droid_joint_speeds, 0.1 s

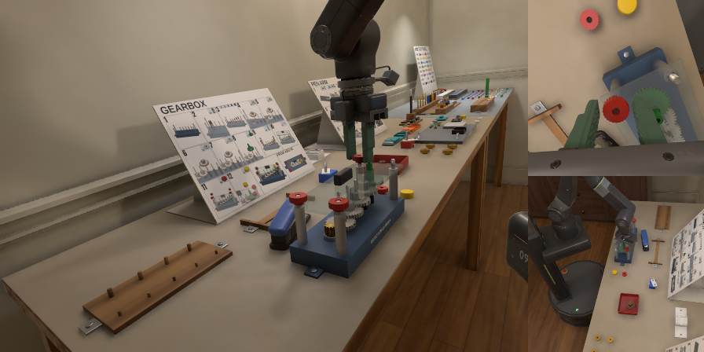R joints 42 35 99 0 45 -77, 335 -336 118, 0 0 -100, -58 82 0, 36. Torso joints 471. Base. Camera 437 336 287, 14 -95 -28, -99 -11 -12

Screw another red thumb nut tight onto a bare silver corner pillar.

[-0.01, -0.01, 0.04, -0.04, -0.06, -2.20, 0.67, 0.000, 0.000, 0.000, 0.00]
